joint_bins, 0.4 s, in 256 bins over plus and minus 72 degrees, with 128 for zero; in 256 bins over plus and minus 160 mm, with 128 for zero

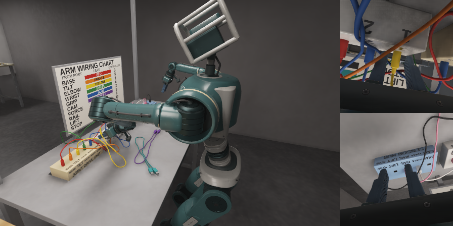R joints 60 88 -54 84 90 -76 -4, 446 -581 193, 35 0 -94, 0 100 0, 30. L joints 90 7 -125 91 23 -68 119, 586 11 68, 86 1 -52, -1 100 0, 30. Torso joints 403. Base. Camera -63 753 598, 30 -87 -39, -94 -33 3

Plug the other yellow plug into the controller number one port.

126 130 127 141 123 128 130 30 129 130 129 134 129 126 127 69 128 128 128 128
